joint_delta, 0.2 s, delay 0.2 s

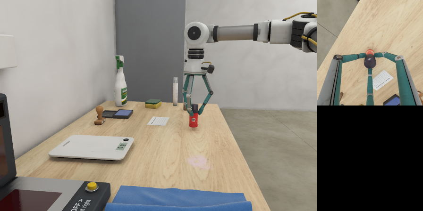R joints 67 123 -68 87 -75 88 155, 206 -715 71, 0 0 -100, 99 -15 0, 28, tips 0 -21 199, 18 10 199, -18 10 200. Torso joints 280. Base. Camera 526 181 314, -19 -95 -23, -98 20 1

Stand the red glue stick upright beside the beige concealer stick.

R483502556481506547495485t500512497i484491494m516490494 B500500500
